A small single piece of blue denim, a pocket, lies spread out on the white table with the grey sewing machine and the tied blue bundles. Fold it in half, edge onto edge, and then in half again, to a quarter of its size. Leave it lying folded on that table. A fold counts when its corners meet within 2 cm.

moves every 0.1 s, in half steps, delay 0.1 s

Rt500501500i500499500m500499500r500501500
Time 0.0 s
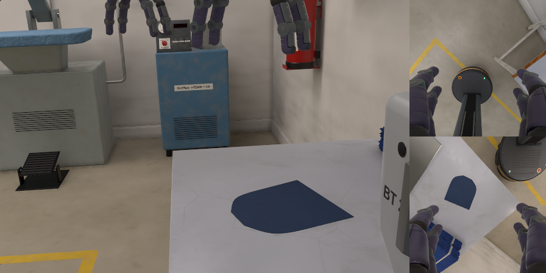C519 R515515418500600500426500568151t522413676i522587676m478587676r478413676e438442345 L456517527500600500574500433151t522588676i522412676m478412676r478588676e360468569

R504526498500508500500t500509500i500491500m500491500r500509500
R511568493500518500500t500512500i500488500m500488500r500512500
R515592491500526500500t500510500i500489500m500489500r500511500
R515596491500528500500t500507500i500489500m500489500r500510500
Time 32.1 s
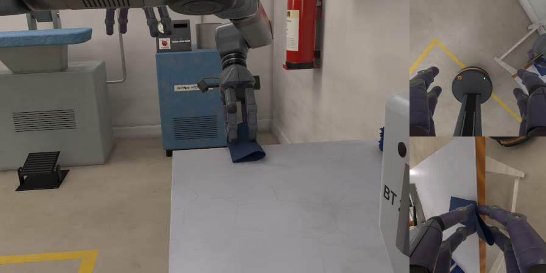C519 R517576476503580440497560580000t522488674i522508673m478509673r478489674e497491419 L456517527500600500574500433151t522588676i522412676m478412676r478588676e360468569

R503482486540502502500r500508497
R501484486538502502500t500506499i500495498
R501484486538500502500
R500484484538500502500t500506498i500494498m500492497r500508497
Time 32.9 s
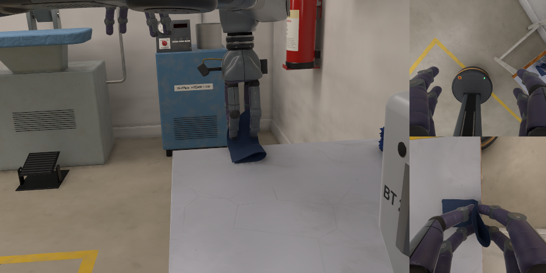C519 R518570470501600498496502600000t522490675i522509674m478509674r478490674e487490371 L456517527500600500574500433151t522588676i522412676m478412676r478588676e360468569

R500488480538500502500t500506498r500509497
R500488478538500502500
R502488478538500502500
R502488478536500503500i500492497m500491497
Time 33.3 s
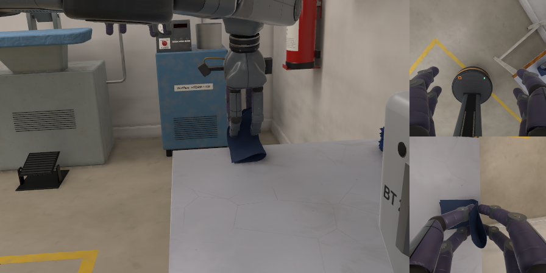C519 R517567467499597523496477597000t522490675i522509674m478509674r478490675e478491358 L456517527500600500574500433151t522588676i522412676m478412676r478588676e360468569

R501492486524500502500r500509496
hold
Ri500491497
hold
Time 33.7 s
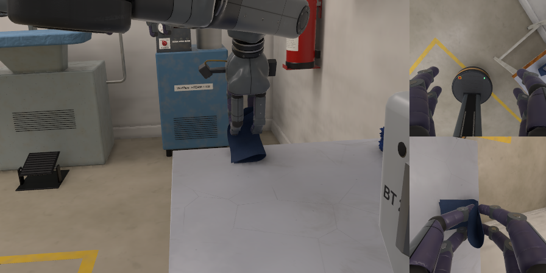C519 R518566466499593537497463593000t522490675i522509674m478509674r478490675e469492349 L456517526500600500574500433151t522588676i522412676m478412676r478588676e360468569

Rr500510496
Rt500507497
R498502498m500490496
R498502498
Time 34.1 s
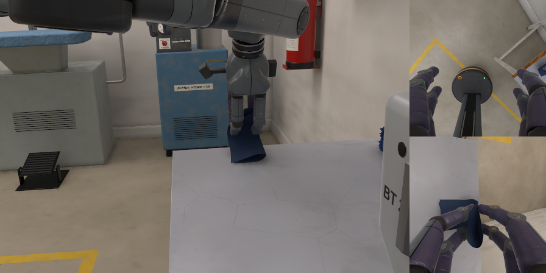C519 R518566465499593536497464593000t522489675i522509674m478509674r478490675e469492349 L456517526500600500574500433151t522588676i522412676m478412676r478588676e360468569

hold
hold
hold
hold
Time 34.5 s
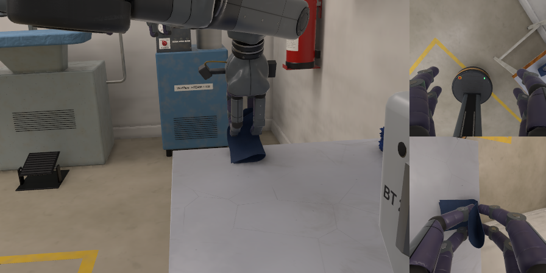C519 R518566465499593536497464593000t522489675i522509674m478509674r478490675e469492348 L456517527500600500574500433151t522588676i522412676m478412676r478588676e360468569

hold
hold
hold
hold
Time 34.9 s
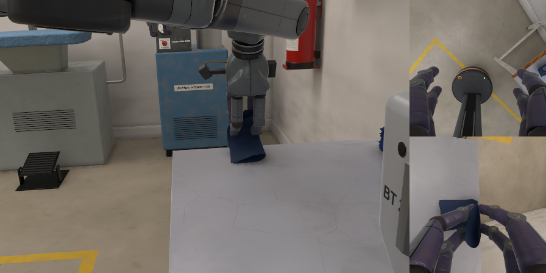C519 R518566465499593536497464593000t522489675i522509674m478509674r478490675e469492348 L456517527500600500574500433151t522588676i522412676m478412676r478588676e360468569

hold
hold
hold
hold
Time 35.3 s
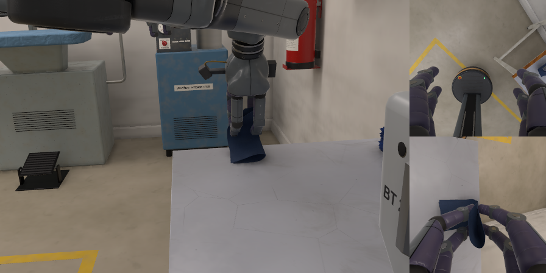C519 R518566465499593536497464593000t522489675i522509674m478509674r478490675e469492348 L456517527500600500574500433151t522588676i522412676m478412676r478588676e360468569

hold
hold
hold
hold
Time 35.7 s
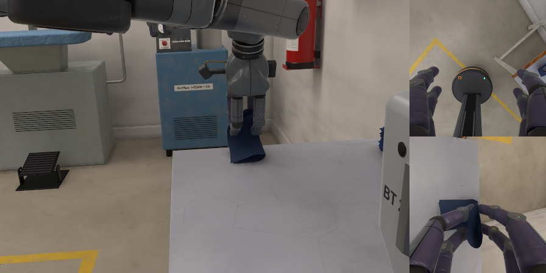C519 R518566465499593536497464593000t522489675i522509674m478509674r478490675e469492348 L456517527500600500574500433151t522588676i522412676m478412676r478588676e360468569

hold
hold
hold
hold
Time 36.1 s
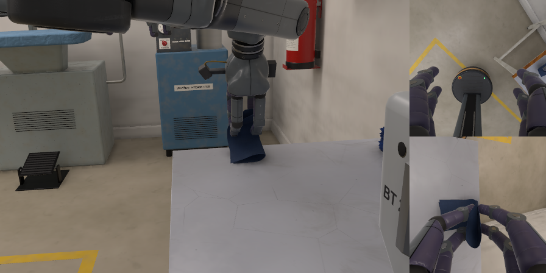C519 R518566465499593536497464593000t522489675i522509674m478509674r478490675e469492348 L456517527500600500574500433151t522588676i522412676m478412676r478588676e360468569

hold
hold
hold
hold
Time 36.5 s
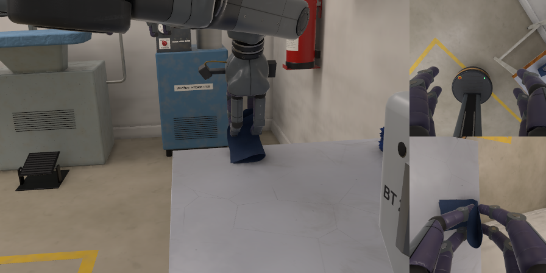C519 R518566465499593536497464593000t522489675i522509674m478509674r478490675e469492348 L456517527500600500574500433151t522588676i522412676m478412676r478588676e360468569

hold
hold
hold
hold
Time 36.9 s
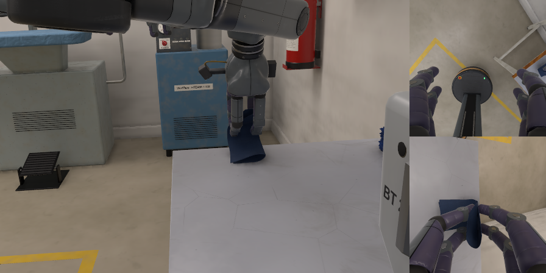C519 R518566465499593536497464593000t522489675i522509674m478509674r478490675e469492348 L456517527500600500574500433151t522588676i522412676m478412676r478588676e360468569

hold
hold
hold
hold
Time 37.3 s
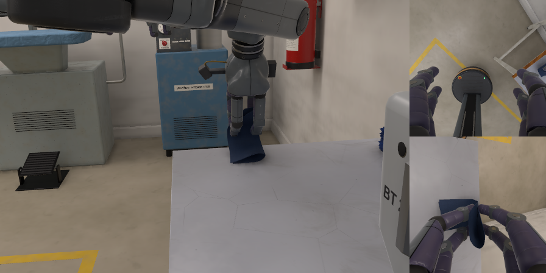C519 R518566465499593536497464593000t522489675i522509674m478509674r478490675e469492348 L456517527500600500574500433151t522588676i522412676m478412676r478588676e360468569

hold
hold
hold
hold
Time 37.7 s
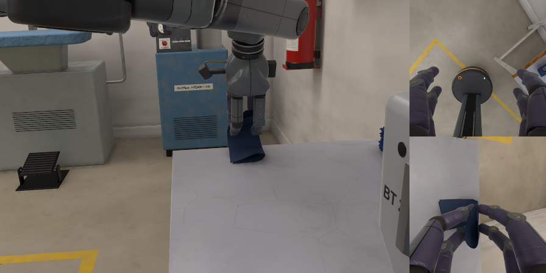C519 R518566465499593536497464593000t522489675i522509674m478509674r478490675e469492348 L456517527500600500574500433151t522588676i522412676m478412676r478588676e360468569

hold
hold
hold
hold
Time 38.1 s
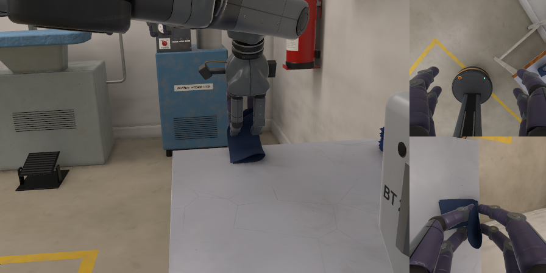C519 R518566465499593536497464593000t522489675i522509674m478509674r478490675e469492348 L456517527500600500574500433151t522588676i522412676m478412676r478588676e360468569

hold
R498500478510504499500
R496502458520510500500
R495504450524512500500
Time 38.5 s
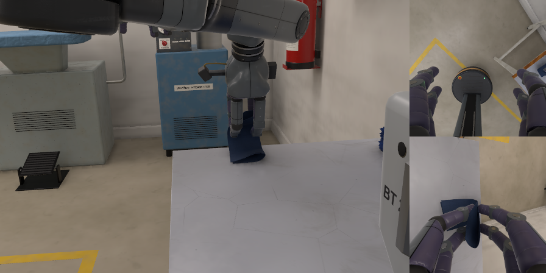C519 R517566462500591541499459591000t522489675i522509674m478509674r478490675e466492346 L456517527500600500574500433151t522588676i522412676m478412676r478588676e360468569

R496504456524510500500
R497506466524510500500
R496508474522510500500
R496512480516510498500
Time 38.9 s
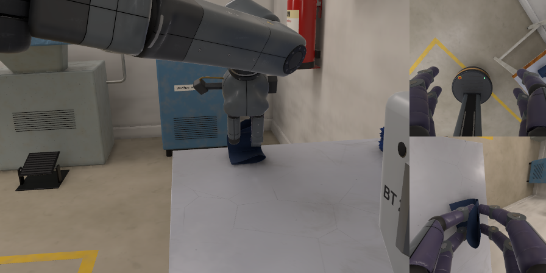C519 R517567454504582558507442581000t522490675i522509674m478509674r478490675e448493334 L456517527500600500574500433151t522588676i522412676m478412676r478588676e360468569

R495518484510510499500e466512485
R495524490506510499500
R495526494506510499500
R498518496
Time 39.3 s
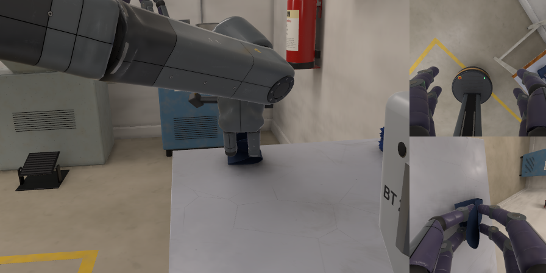C519 R516571452509578562512438577000t522490675i522509674m478509674r478490675e444495332 L456517526500600500574500433151t522588676i522412676m478412676r478588676e360468569

hold
hold
hold
hold
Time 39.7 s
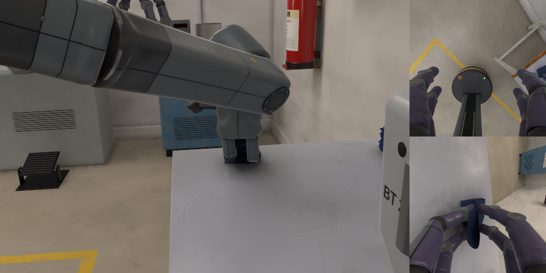C519 R516573451510578562513437577000t522490675i522509674m478509674r478490675e443495332 L456517527500600500574500433151t522588676i522412676m478412676r478588676e360468569

hold
R500500502
hold
hold
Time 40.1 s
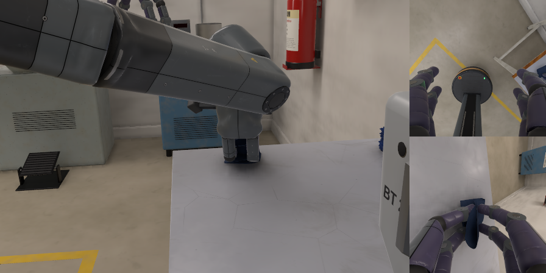C519 R516573452510578562513437577000t522490675i522509674m478509674r478490675e443495332 L456517527500600500574500433151t522588676i522412676m478412676r478588676e360468569

hold
hold
hold
hold
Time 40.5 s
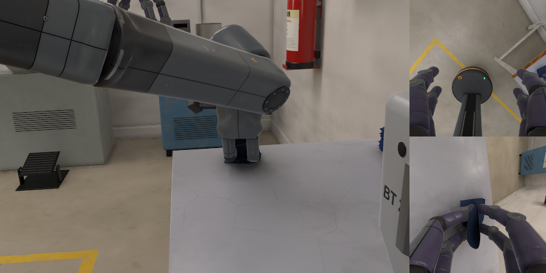C519 R516573452510578562513437577000t522490675i522509674m478509674r478490675e443495332 L456517527500600500574500433151t522588676i522412676m478412676r478588676e360468569

hold
hold
hold
hold
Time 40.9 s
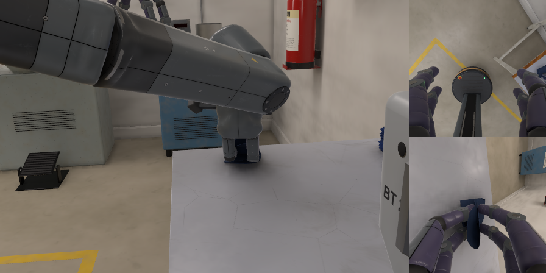C519 R516573452510578562513437577000t522490675i522509674m478509674r478490675e443495332 L456517527500600500574500433151t522588676i522412676m478412676r478588676e360468569

hold
hold
hold
hold
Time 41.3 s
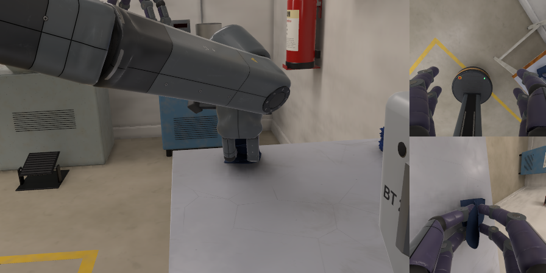C519 R516573452510578562513437577000t522490675i522509674m478509674r478490675e443495332 L456517527500600500574500433151t522588676i522412676m478412676r478588676e360468569

hold
hold
hold
hold
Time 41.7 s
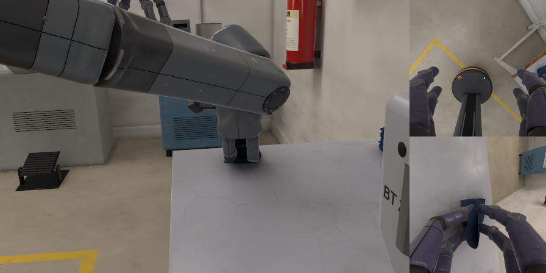C519 R516573452510578562513437577000t522490675i522509674m478509674r478490675e443495332 L456517527500600500574500433151t522588676i522412676m478412676r478588676e360468569

hold
hold
hold
hold
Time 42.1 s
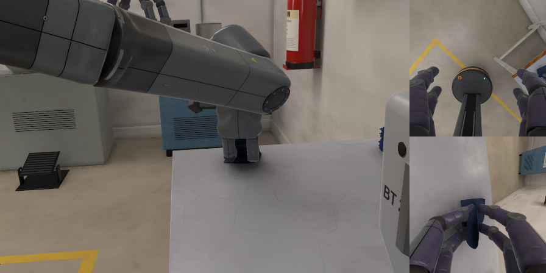C519 R516573452510578562513437577000t522490675i522509674m478509674r478490675e443495332 L456517527500600500574500433151t522588676i522412676m478412676r478588676e360468569

hold
hold
hold
hold
hold
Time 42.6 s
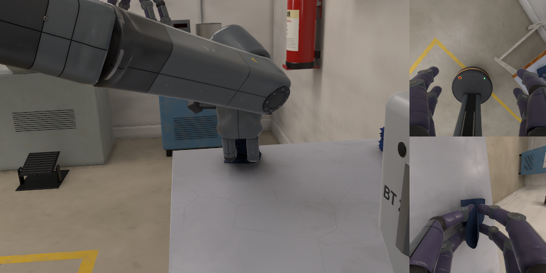C519 R516573452510578562513437577000t522490675i522509674m478509674r478490675e443495332 L456517527500600500574500433151t522588676i522412676m478412676r478588676e360468569

hold
hold
hold
hold
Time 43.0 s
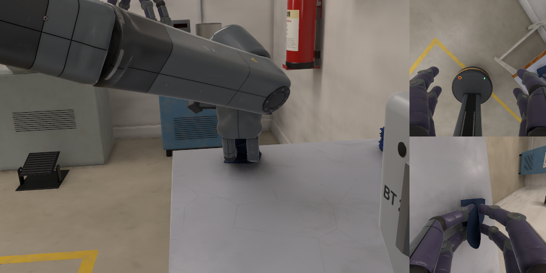C519 R516573452510578562513437577000t522490675i522509674m478509674r478490675e443495332 L456517527500600500574500433151t522588676i522412676m478412676r478588676e360468569

hold
hold
hold
hold
